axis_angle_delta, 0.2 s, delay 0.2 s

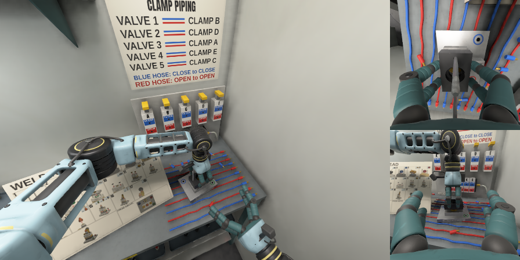R 357 -65 1011, 77 64 7, 64 -77 0, 112, tips 19 -66 131, 19 66 131, -19 66 131, -19 -66 131. L 480 48 932, 0 -1 -100, 75 66 -1, 47, tips 19 32 130, 19 -31 131, -19 -31 131, -19 32 131. Base. Camera 138 13 1469, 77 12 -62, 16 -99 0

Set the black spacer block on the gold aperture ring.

right position: 0.0 0.0 0.0; thumb: 0.0 0.0 0.0; index: 0.0 0.0 0.0; middle: 0.0 0.0 0.0; ring: 0.0 0.0 0.0
left position: 0.0 0.0 -0.7; rotation: 0.61 -0.79 -0.03 0.1; gripper: 3.2; thumb: 0.0 -2.6 -0.7; index: 0.0 4.3 -2.0; middle: 0.0 4.3 -2.0; ring: 0.0 -4.3 -2.0
base: 0.0 0.0 0.0
